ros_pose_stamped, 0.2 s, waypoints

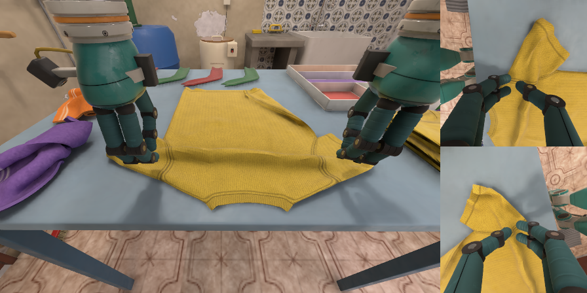R 379 -209 63, 0 0 -100, -94 35 0, 6, tips 0 -12 145, 12 12 146, -12 11 146. L 379 115 61, 1 0 -100, 100 2 1, 6, tips 0 12 145, 12 -12 146, -12 -11 146. Base. Head 0 41. Camera 192 0 229, 75 0 -66, 0 -100 0
right_pose: {position: {x: 0.3791, y: -0.2088, z: 0.0625}, orientation: {x: 0.571, y: -0.821, z: -0.001, w: 0.001}}
right_gripper: {position: 0.0064}
right_thumb: {thumb_x: 0.0000, thumb_y: -0.0118, thumb_z: 0.1447}
right_index: {index_x: 0.0115, index_y: 0.0123, index_z: 0.1460}
right_middle: {middle_x: -0.0115, middle_y: 0.0111, middle_z: 0.1458}
left_pose: {position: {x: 0.3791, y: 0.1151, z: 0.0610}, orientation: {x: 0.701, y: 0.713, z: 0.003, w: 0.001}}
left_gripper: {position: 0.0065}
left_thumb: {thumb_x: 0.0000, thumb_y: 0.0118, thumb_z: 0.1446}
left_index: {index_x: 0.0115, index_y: -0.0122, index_z: 0.1460}
left_middle: {middle_x: -0.0115, middle_y: -0.0114, middle_z: 0.1461}
base: {forward: 0.0000, left: 0.0000, turn_left: 0.000}
head: {pan: -0.001, tilt: 0.719}

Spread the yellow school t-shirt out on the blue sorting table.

right_pose: {position: {x: 0.3691, y: -0.1738, z: 0.0475}, orientation: {x: 0.673, y: -0.740, z: -0.003, w: -0.001}}
right_gripper: {position: 0.0083}
right_thumb: {thumb_x: 0.0000, thumb_y: -0.0136, thumb_z: 0.1454}
right_index: {index_x: 0.0115, index_y: 0.0118, index_z: 0.1468}
right_middle: {middle_x: -0.0115, middle_y: 0.0116, middle_z: 0.1466}
left_pose: {position: {x: 0.3690, y: 0.0851, z: 0.0510}, orientation: {x: 0.704, y: 0.710, z: 0.003, w: 0.001}}
left_gripper: {position: 0.0077}
left_thumb: {thumb_x: 0.0000, thumb_y: 0.0133, thumb_z: 0.1460}
left_index: {index_x: 0.0115, index_y: -0.0119, index_z: 0.1462}
left_middle: {middle_x: -0.0115, middle_y: -0.0125, middle_z: 0.1468}
base: {forward: 0.0006, left: -0.0001, turn_left: 0.000}
head: {pan: -0.001, tilt: 0.721}
